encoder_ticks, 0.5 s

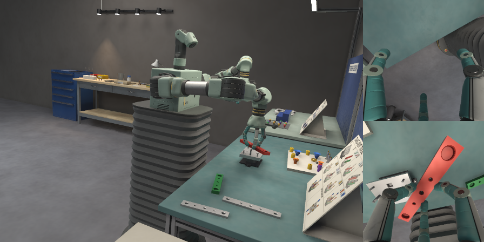R joints 97 13 -101 96 -115 98 6, 473 -10 131, -1 -3 -100, -70 -71 3, 42, tips 0 -25 149, 26 17 147, -26 17 147. L joints 117 87 -86 129 -129 149 -104, 281 419 283, 0 1 -100, 0 -100 -1, 142, tips 0 82 147, 71 -41 147, -71 -41 147. Torso joints 405. Base. Camera 689 -1298 513, -42 88 -23, 89 45 7
3146,2197,899,3141,741,3166,2119,42,0,-25,149,26,17,147,-26,17,147,3380,3038,1071,3518,580,3738,865,142,0,82,147,71,-41,147,-71,-41,147,405,0,0,2048

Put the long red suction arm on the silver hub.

3170,2035,888,3018,790,3161,1871,27,0,-4,141,20,2,142,-19,2,142,3380,3038,1071,3518,580,3738,866,142,0,82,147,71,-41,147,-71,-41,147,405,0,0,2048
